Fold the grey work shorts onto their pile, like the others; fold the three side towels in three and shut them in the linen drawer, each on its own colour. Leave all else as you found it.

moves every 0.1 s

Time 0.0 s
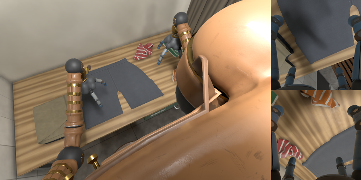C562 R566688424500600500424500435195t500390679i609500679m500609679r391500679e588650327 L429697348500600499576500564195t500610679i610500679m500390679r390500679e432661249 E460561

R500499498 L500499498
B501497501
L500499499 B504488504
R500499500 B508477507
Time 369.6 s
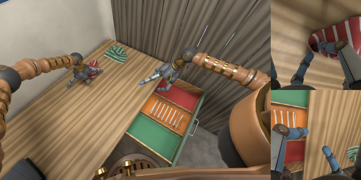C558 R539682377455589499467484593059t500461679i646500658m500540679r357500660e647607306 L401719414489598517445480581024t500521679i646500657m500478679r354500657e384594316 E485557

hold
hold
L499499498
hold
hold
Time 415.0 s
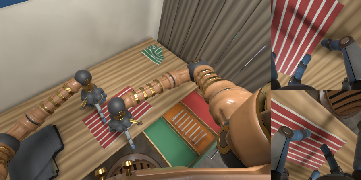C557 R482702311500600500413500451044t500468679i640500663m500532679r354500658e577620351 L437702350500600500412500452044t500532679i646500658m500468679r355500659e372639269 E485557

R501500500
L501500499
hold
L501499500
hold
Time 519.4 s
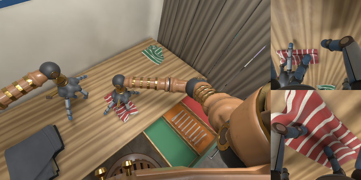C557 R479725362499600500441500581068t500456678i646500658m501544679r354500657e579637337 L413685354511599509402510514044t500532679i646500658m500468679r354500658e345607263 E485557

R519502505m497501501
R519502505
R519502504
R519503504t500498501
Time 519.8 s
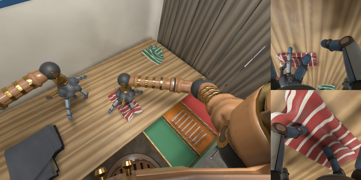C557 R487725364499600500441500581069t500456679i646500658m500544679r354500657e586637336 L413685354511599509402510514044t500532679i646500658m500468679r354500658e345607263 E485557

R518502504m498501500
R518502504
R519503504t500498501
R519503504
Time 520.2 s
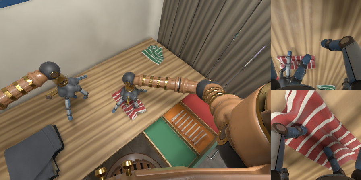C557 R494725366499600499441500581069t500456679i646500658m500545678r354500657e591636334 L413685354511599509402510514044t500532679i646500658m500468679r354500658e345607263 E485557

R519502504m498501501
R519502504t500497501
R519502503
R519502502
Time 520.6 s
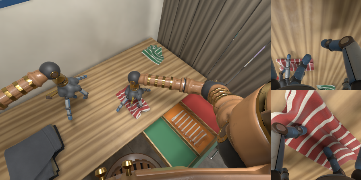C557 R501724368499600499441500581070t500455679i646500658m499545679r354500657e597635332 L413685354511599509402510514044t500532679i646500658m500468679r354500658e345607263 E485557

R519503502
R519502501
R519502498m499501501
R519503496
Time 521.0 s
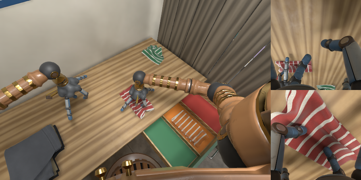C557 R509724368499600500441500581070t500455679i646500658m499546679r354500657e604635329 L413685354511599509402510514044t500532679i646500658m500468679r354500658e345607263 E485557

R518503494
R518502492m499500500
R518502491
R515503491
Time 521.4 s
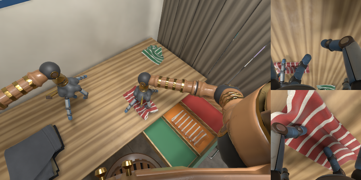C557 R516724365499600500441500581070t500456679i646500658m499546679r354500657e610634325 L413685354511599509402510514044t500532679i646500658m500468679r354500658e345607263 E485557

R511503492t500497501m500499500
R508502495
R504502497
hold
Rm500498500
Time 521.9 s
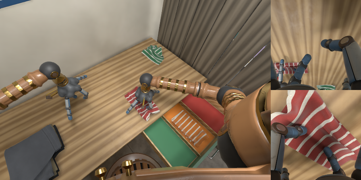C557 R518724364499600500441500581070t500456679i646500658m500545679r354500657e613634323 L413685354511599509402510514044t500532679i646500658m500468679r354500658e345607263 E485557

hold
R503502497
R505502495t500496501
R507502492
R509502489
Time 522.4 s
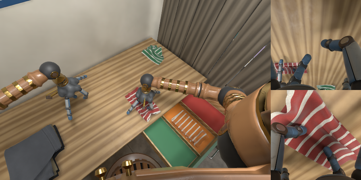C557 R519724362499600500441500581070t500455679i646500658m500544679r354500657e614634322 L413685354511599509402510514044t500532679i646500658m500468679r354500658e345607263 E485557

R510502487
R511502486
R511502486
R510502487
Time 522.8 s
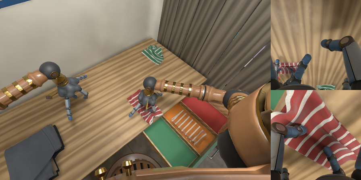C557 R523724357499600500441500581070t500455679i646500658m500544679r354500657e619634318 L413685354511599509402510514044t500532679i646500658m500468679r354500658e345607263 E485557

R510502487t500498501
R511502487
R511502487
R510502486
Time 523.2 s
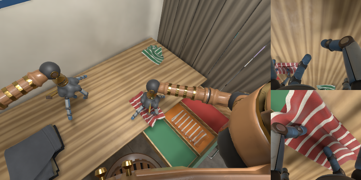C557 R528724352499600500441500581069t500455679i646500658m500544679r354500657e623633314 L413685354511599509402510514044t500532679i646500658m500468679r354500658e345607263 E485557

R509502487m500500499
R508502490
R505502494
R502502497m500500501
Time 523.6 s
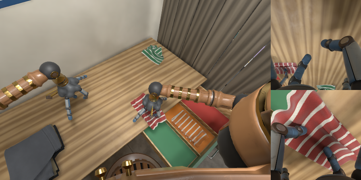C557 R530725348500600499441500581069t500456679i646500658m500544678r354500657e626633312 L413685354511599509402510514044t500532679i646500658m500468679r354500658e345607263 E485557

hold
Rm500500501
hold
hold
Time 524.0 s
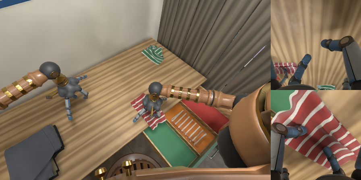C557 R530725348500600499441500581069t500455679i646500658m500544679r354500657e626633311 L413685354511599509402510514044t500532679i646500658m500468679r354500658e345607263 E485557

hold
R501496498t500504500m500495500
R501489497t500505500
R502482497502500501500t500506500m500495500
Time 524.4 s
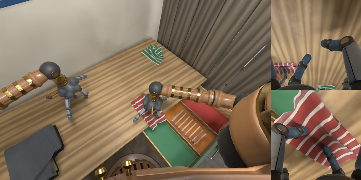C557 R530722347500600499441500581063t500458679i646500658m500541679r354500657e626632311 L413685354511599509402510514044t500532679i646500658m500468679r354500658e345607263 E485557

R502476496504499502500t500505500m500495500
R505474492504499503500t500505500m500495500
R507475488504500503500t500503499m500496499r501500501
R509477486505500503500t500507497i495500504m500491496r503500503
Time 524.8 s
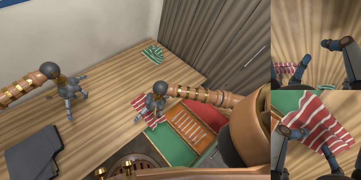C557 R532711345496600506440493580052t500464679i646500658m500536679r354500658e633628307 L413685354511599509402510514044t500532679i646500658m500468679r354500658e345607263 E485557

R510480486504499503500t500502499i500500501m500498499r501500500
R509484488503499502500t500504499i498500502m500495499r501500501
R507489492502499501500t500506498i494500505m500492497r505500504
R504494496t500507497i492500506m500489496r508500506
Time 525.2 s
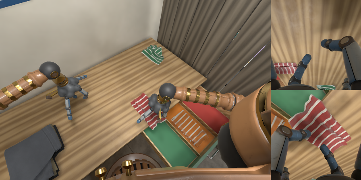C557 R536704340492599511440486579039t500470677i642500661m500529676r356500660e640624301 L413685354511599509402510514044t500532679i646500658m500468679r354500658e345607263 E485557

R501498498t500495502i504500497m500506503r498500498
hold
R500500499
hold
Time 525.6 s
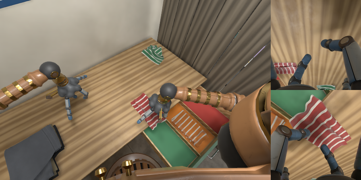C557 R536704340492599511440486579048t500466678i646500658m500534679r355500659e641624301 L413685354511599509402510514044t500532679i646500658m500468679r354500658e345607263 E485557

L500499498
R499499499r499500499 L499499498 B500500499
R498500500 L498499498 B500500498
R498500500 L497500497500499500500 B500500497
R497499500500499500500 L497500497 B500500497
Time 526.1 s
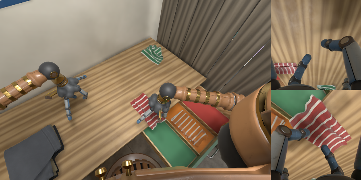C557 R535704340492599511440487579050t500465679i645500658m500535679r354500657e640624301 L412685353511599509401510514044t500532679i646500658m500468679r354500658e344607262 E485557

R497499500 L497499496 B500500496
R496500500 L496499496500499500500 B500500495
R496500500500499500500 L495499495 B500500494
R495499500500498500500 L495500495500499500500 B500500494
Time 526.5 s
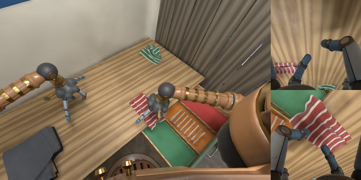C557 R534704341492599511438487578050t500465679i645500658m500535679r354500657e639625303 L410685352511599509401510512044t500532679i646500658m500468679r354500658e344607260 E485557

R495499500 L494500495500498500500 B500500493
R494500501501499500500 L493499494500498500500 B500500492
R493500501501498501500 L493499493 B500500492
R493500500500498501500 L493499493500498500500 B500500491
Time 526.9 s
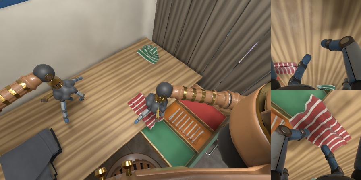C557 R531704341491599511436486576050t500465679i645500658m500535679r354500657e637625305 L407685350511599509401510510044t500532679i646500658m500468679r354500658e342607256 E485557

R492499501500498500500 L492499492 B500500490
R491499501500498500500 L491500491500498500500 B500500490
R491499501500498500500 L490500492500498500500 B500500489
R491500501500498500500 L490499491500498500500 B500500488
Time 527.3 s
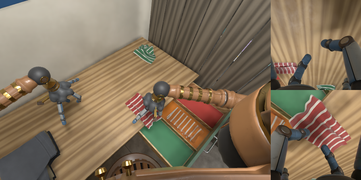C557 R527704342491599510434486574050t500465679i645500658m500535679r354500657e634627308 L403685347511599510401510507044t500532679i646500658m500468679r354500658e341607251 E485557

R491500501500498500500 L490499490500497500500 B500500488
R490499501500497500500 L490499490500497500500 B500500488
R489499501500497500500 L490499490500498500500 B500500486
R489500501501497500500 L489499489500497501500 B500500486
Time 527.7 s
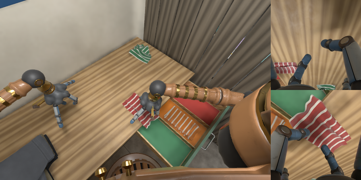C557 R522704343491599510431487571050t500465679i645500658m500535679r354500657e630628312 L398685343510599510401510503044t500532679i646500658m500468679r354500658e340607245 E485557

R489500500501497500500 L489500488500497501500 B500500486
R488499500500497500500 L488500488500497500500 B500500485
R488499500500497500500 L489499488500497500500 B500500484
R487500501500497501500 L489499487500497500500 B500500484
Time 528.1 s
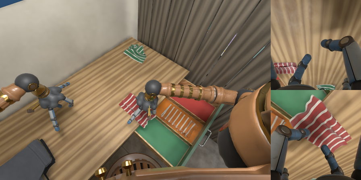C557 R517704344491599510428487568050t500465679i645500658m500535679r354500657e625629316 L393685338509599511400510498044t500532679i646500658m500468679r354500658e338607238 E485557

R487500501500497501500 L488499486499497500500e496495486 B500500484
R487499500500497500500 L488499486499497500500 B500500483
R486499500500497500500 L487499486500497500500 B500500483
R486499500500497500500 L487499485500497500500 B500500483
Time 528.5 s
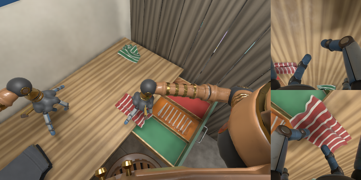C557 R510704344490599509425487564050t500465679i645500658m500535679r354500657e620630320 L387685332509599511401510493044t500532679i646500658m500468679r354500658e337605230 E485557

R486500499501496500500 L487499484500496500500 B500500482
R486500499501496500500 L488500484500496500500 B500500481
R486499500500497501500 L488499484500497500500 B500500482
R486499500500497501500 L488499484500497500500 B500500482
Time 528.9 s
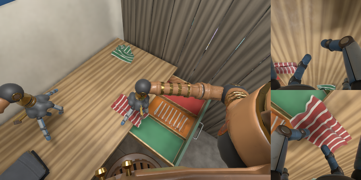C557 R504704344489599508421486560050t500465679i645500658m500535679r354500657e614632324 L381685325509599512401510488044t500532679i646500658m500468679r354500658e337605220 E485557

R485500499500496500500 L488499483500496500500 B500500481
R485500498500496500500e485499512 L488499483500496500500 B500500480
R485499498500496501500 L488499482499496500500 B500500480
R485499498500496501500 L489499482499496501500 B500500481
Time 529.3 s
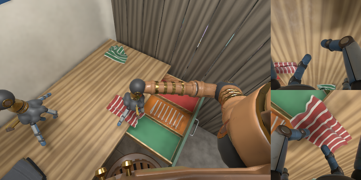C557 R496704344489599508418486555050t500465679i645500658m500535679r354500657e608632329 L375685318508599512402510482044t500532679i646500658m500468679r354500658e338604211 E485557

R485500498500496500500 L490499482500496501500 B500500481
R485500498501496500500 L489499481500496500500 B500500480
R484499498501496500500 L489499481500496500500 B500500480
R484499497500496500500 L490499481500496500500 B500500480
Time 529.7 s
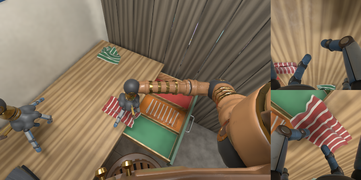C557 R489704344489599507414487550050t500465679i645500658m500535679r354500657e601633333 L369685310507599512404510476044t500532679i646500658m500468679r354500658e339603201 E485557

R485499497500497501500 L490499481500497500500 B500500480
R485499497500497501500 L490499481500497500500 B500500480
R485500496500496500500 L490499481500496500500 B500500481
R486500496500496500500 L491499480499496500500 B500500481
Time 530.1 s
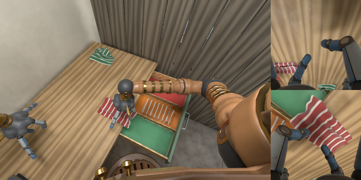C557 R481704342488599506412487545050t500465679i645500658m500535679r354500657e594634336 L364685301506599513405510470044t500532679i646500658m500468679r354500658e342601190 E485557

R486499496500496501500 L491499480499496500500 B500500480
R485499496500496501500 L491499481500496500500 B500500480
R485500496500496500500 L492499481500496500500 B500500481
R486499495501496500500 L493499480500496500500e504490483 B500500481
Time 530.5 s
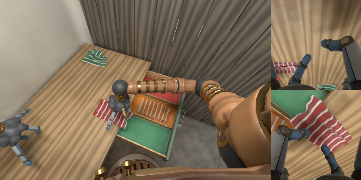C557 R474704341488599505409487539050t500465679i645500658m500535679r354500657e587634338 L360685293506599513407510464044t500532679i646500658m500468679r354500658e345600181 E485557

R486499495501497501500 L493499481500497500500e497475487 B500500481
R486499495500497501500 L493499481500497500500e493463492 B500500481
R487500495500496500500 L493499481500496500500e492459494 B500500482
R487500495500496500500 L493499481500496500500e493460496 B500500482
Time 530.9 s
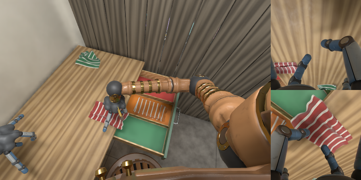C557 R468704339488599505407487534050t500465679i645500658m500535679r354500657e581634340 L356685285505599513409510459044t500532679i646500658m500468679r354500658e343585176 E485557

R487499495500497501500 L494498481500497500500e495461497 B500500482
R488498495500497501500 L495498481500497500500e496462499 B500500483
R489500494500497500500 L495499482500497500500e497466500 B500500483
R488500494500497500500e491499502 L495499482500497500500e499470500 B500500483
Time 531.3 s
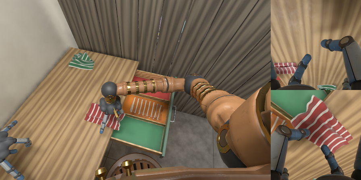C557 R462704337488599504405487529050t500465679i645500658m500535679r354500657e575634342 L353685277504599513411510455044t500532679i646500658m500468679r354500658e342569174 E485557

R488499495500497501500e486498505 L495498482500497500500e499471500 B500500484
R489499495500497500500 L496499483500497500500e500474501 B500500485
R490499494501497500500 L496499483500497500500e500474501 B500500485
R490499494501497501500 L496498484500497500500e501477501 B500500485
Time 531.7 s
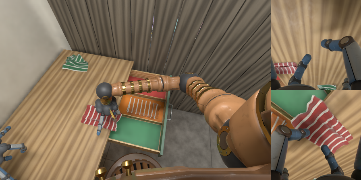C557 R456704335487599504404487525050t500465679i645500658m500535679r354500657e569633343 L351685269503599514414510450044t500532679i646500658m500468679r354500658e342556174 E485557

R490499494500497501500 L496498484500497500500e501480502 B500500485
R491500495500497500500 L498499485500497499500e501482502 B500500486
R492499495500497500500 L498498486500498500500e501483503 B500500487
R492500494500498500500 L498500486500498500500e501485503 B500500488
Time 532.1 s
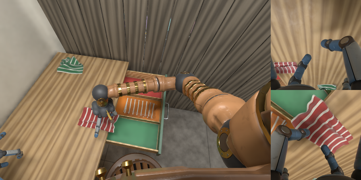C557 R451705333487599503403487520050t500465679i645500658m500535679r354500657e564633344 L349685263503599514416510447044t500532679i646500658m500468679r354500658e343548174 E485557

R492498495500498501500 L498499486500498500500e502486502 B500500488
R493499495500498501500 L498499487500498500500e502487502 B500500488
R494500496500498500500 L500499488500498500500e501488503 B500500489
R494499496500498500500 L499498489500498500500e501489503 B500500490
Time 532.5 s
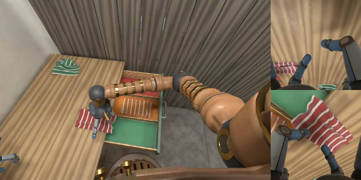C557 R448704331487599503402486517050t500465679i645500658m500535679r354500657e560633345 L348685257502599514418510444044t500532679i646500658m500468679r354500658e344541174 E485557

R494499496500498500500 L499499489500498500500e501491503 B500500491
R495499495500498500500 L499499489500498500500e501492503 B500500491
R495499496 L500499491e500493503 B500500492
R496499496500499501500 L500499491500499500500e500494503 B500500493
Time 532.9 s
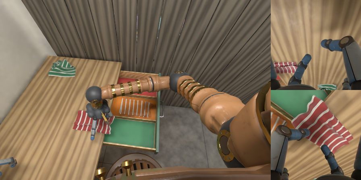C557 R445704329487599502402487515050t500465679i645500658m500535679r354500657e557633345 L347685253502599514419510442044t500532679i646500658m500468679r354500658e345537174 E485557

R497499497500498501500 L500499492500498500500e500494502 B500500493
R497499497 L500499493e500495503 B500500494
R497500497500499500500 L501499494e500496503 B500500495
R498500497 L501499494500499500500e500497502 B500500495
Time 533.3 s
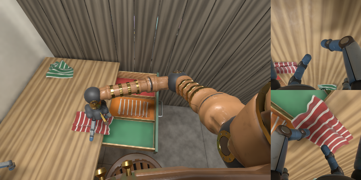C557 R443704328486599502402486513050t500465679i645500658m500535679r354500657e555633345 L346685250502599514420510440044t500532679i646500658m500468679r354500658e346535174 E485557

R498499498 L500499495e500498502 B500500496
R499499498500499500500 L500499496e500498503 B500500497
R500499498 L501499497
B500500498
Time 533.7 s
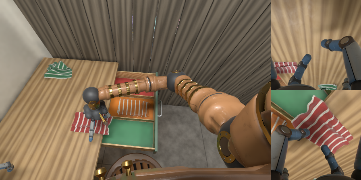C557 R442704327487599502402487512050t500465679i645500658m500535679r354500657e554632345 L346685248502599514421510440044t500532679i646500658m500468679r354500658e347533174 E485557

R501499499 L502499498500499500500
hold
hold
hold
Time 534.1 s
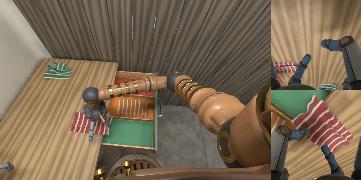C557 R442704327487599502402487512050t500465679i645500658m500535679r354500657e554632345 L346685248502599514422510439044t500532679i646500658m500468679r354500658e347533174 E485557

Re499506495
Re500516487
Re501522481
Re500523479
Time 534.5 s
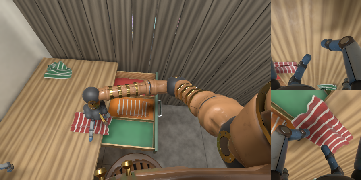C557 R442704327487599501402487511050t500465679i645500658m500535679r354500657e555638340 L346685248502599514422510439044t500532679i646500658m500468679r354500658e347533174 E485557

Re498523478
Re497522478
Re496521477
Re496519477
